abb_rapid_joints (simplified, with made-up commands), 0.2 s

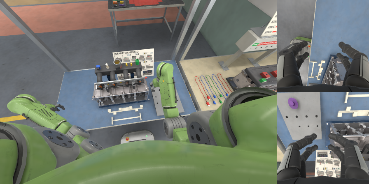R joints 2 -23 53 83 128 137 36, 451 -206 253, 10 0 -100, 0 100 0, 31, tips 19 -24 147, 18 23 146, -18 23 146, -18 -23 147. L joints 52 -10 50 68 127 139 -94, 335 517 237, 0 -1 -100, 98 18 0, 84, tips 18 50 146, 18 -50 147, -18 -50 147, -18 50 147. Torso joints 833. Base. Camera 95 -8 939, 45 -6 -89, -14 -99 0
T_ROB_R: MoveAbsJ [1.5,-23.0,53.2,82.9,128.3,137.1,36.5], v10, fine, tool0;
T_ROB_R: g_MoveTo 30.7;
T_ROB_R: Set_thumb [18.6,-23.6,146.7];
T_ROB_R: Set_index [18.4,23.1,146.2];
T_ROB_R: Set_middle [-18.4,22.7,146.3];
T_ROB_R: Set_ring [-18.4,-23.0,146.6];
T_ROB_L: MoveAbsJ [51.7,-9.9,50.4,67.7,127.3,138.7,-94.0], v10, fine, tool0;
T_ROB_L: g_MoveTo 83.8;
T_ROB_L: Set_thumb [18.4,50.2,146.3];
T_ROB_L: Set_index [18.4,-49.7,146.9];
T_ROB_L: Set_middle [-18.4,-49.8,146.9];
T_ROB_L: Set_ring [-18.4,50.4,146.7];
Set_torso [832.6];
Set_base [0.0,0.0,0.0];

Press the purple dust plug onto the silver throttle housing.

T_ROB_R: MoveAbsJ [8.6,-24.9,45.3,87.1,136.6,125.5,37.2], v400, fine, tool0;
T_ROB_R: g_MoveTo 31.1;
T_ROB_R: Set_thumb [18.6,-24.0,146.0];
T_ROB_R: Set_index [18.4,23.7,146.3];
T_ROB_R: Set_middle [-18.4,24.0,146.4];
T_ROB_R: Set_ring [-18.4,-23.2,146.2];
T_ROB_L: MoveAbsJ [51.7,-10.0,50.4,67.7,127.3,138.7,-94.0], v10, fine, tool0;
T_ROB_L: g_MoveTo 84.3;
T_ROB_L: Set_thumb [18.4,50.0,146.3];
T_ROB_L: Set_index [18.4,-50.0,146.9];
T_ROB_L: Set_middle [-18.4,-50.1,146.9];
T_ROB_L: Set_ring [-18.4,50.5,146.7];
Set_base [-0.1,-0.1,0.0];
